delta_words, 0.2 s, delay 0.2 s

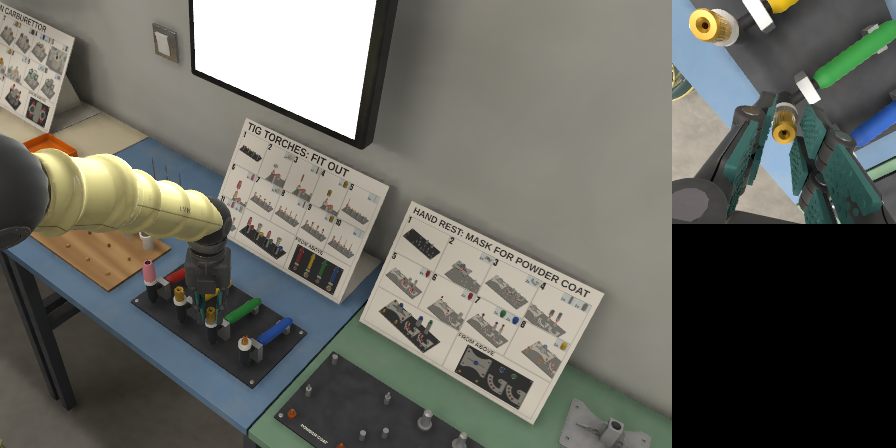R -162 905 779, -1 100 -1, 100 1 7, 24. Base. Camera 1026, 6 64 76, 100 -10 0

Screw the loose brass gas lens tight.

R left 1 up 1 tipaway 0 close 24 B500500500
